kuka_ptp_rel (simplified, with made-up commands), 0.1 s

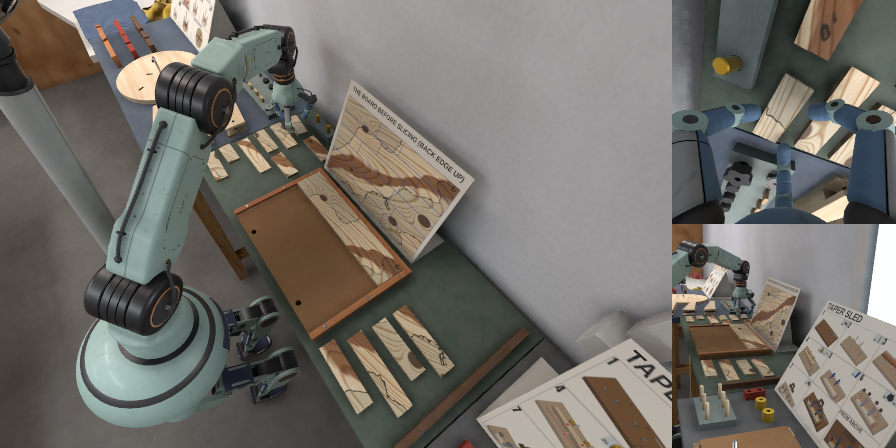R joints -46 40 59 -11 70 -133, 444 447 22, 5 1 -100, -100 -3 -5, 57, tips 0 -37 138, 32 19 138, -32 18 138. Torso joints 139. Base. Camera 208 -352 693, 23 49 -84, 90 -44 0

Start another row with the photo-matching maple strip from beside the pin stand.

PTP_REL {A1 0.07, A2 0.03, A3 0.60, A4 -0.03, A5 -0.64, A6 0.06}
GRIP(57.2)
